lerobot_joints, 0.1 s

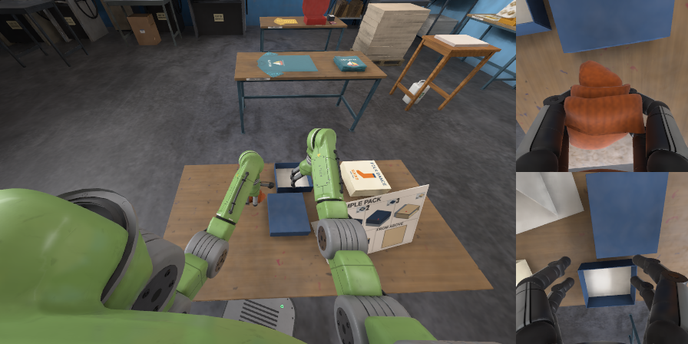R joints -16 18 49 40 128 136 40, 585 -52 195, 0 0 -100, -26 97 0, 90, tips 18 -53 147, 18 53 147, -18 53 147, -18 -53 147. L joints -5 -19 62 63 51 -136 66, 473 162 130, 0 0 -100, -99 -16 0, 24, tips 18 24 146, 18 -16 147, -18 -19 147, -18 18 147. Torso joints 818. Base. Camera 105 23 838, 58 18 -79, 30 -96 0
{"right_j1.pos": -16.2, "right_j2.pos": 17.9, "right_j3.pos": 49.0, "right_j4.pos": 40.4, "right_j5.pos": 128.4, "right_j6.pos": 136.4, "right_j7.pos": 39.8, "right_grip.pos": 71, "right_thumb_x.pos": 18.4, "right_thumb_y.pos": -53.1, "right_thumb_z.pos": 146.7, "right_index_x.pos": 18.4, "right_index_y.pos": 52.6, "right_index_z.pos": 146.6, "right_middle_x.pos": -18.4, "right_middle_y.pos": 53.1, "right_middle_z.pos": 147.0, "right_ring_x.pos": -18.4, "right_ring_y.pos": -53.0, "right_ring_z.pos": 146.8, "left_j1.pos": -5.3, "left_j2.pos": -18.5, "left_j3.pos": 62.2, "left_j4.pos": 63.2, "left_j5.pos": 51.0, "left_j6.pos": -135.8, "left_j7.pos": 65.7, "left_grip.pos": 19, "left_thumb_x.pos": 18.4, "left_thumb_y.pos": 24.2, "left_thumb_z.pos": 146.5, "left_index_x.pos": 18.4, "left_index_y.pos": -15.6, "left_index_z.pos": 146.5, "left_middle_x.pos": -18.4, "left_middle_y.pos": -18.8, "left_middle_z.pos": 146.8, "left_ring_x.pos": -18.4, "left_ring_y.pos": 17.5, "left_ring_z.pos": 147.2, "t1.pos": 818.3, "forward.pos": 0.0, "left.pos": 0.0, "turn_left.pos": 0.0}

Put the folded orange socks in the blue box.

{"right_j1.pos": -16.2, "right_j2.pos": 17.7, "right_j3.pos": 49.2, "right_j4.pos": 40.5, "right_j5.pos": 128.3, "right_j6.pos": 136.5, "right_j7.pos": 39.8, "right_grip.pos": 71, "right_thumb_x.pos": 18.4, "right_thumb_y.pos": -53.2, "right_thumb_z.pos": 146.7, "right_index_x.pos": 18.4, "right_index_y.pos": 53.0, "right_index_z.pos": 146.5, "right_middle_x.pos": -18.4, "right_middle_y.pos": 53.4, "right_middle_z.pos": 146.9, "right_ring_x.pos": -18.4, "right_ring_y.pos": -53.4, "right_ring_z.pos": 146.8, "left_j1.pos": -5.3, "left_j2.pos": -18.7, "left_j3.pos": 62.3, "left_j4.pos": 63.3, "left_j5.pos": 51.0, "left_j6.pos": -135.9, "left_j7.pos": 65.7, "left_grip.pos": 17, "left_thumb_x.pos": 18.4, "left_thumb_y.pos": 23.5, "left_thumb_z.pos": 146.3, "left_index_x.pos": 18.4, "left_index_y.pos": -14.3, "left_index_z.pos": 145.9, "left_middle_x.pos": -18.4, "left_middle_y.pos": -16.1, "left_middle_z.pos": 146.0, "left_ring_x.pos": -18.4, "left_ring_y.pos": 15.2, "left_ring_z.pos": 146.8, "t1.pos": 818.3, "forward.pos": 6.9, "left.pos": -2.5, "turn_left.pos": 0.0}
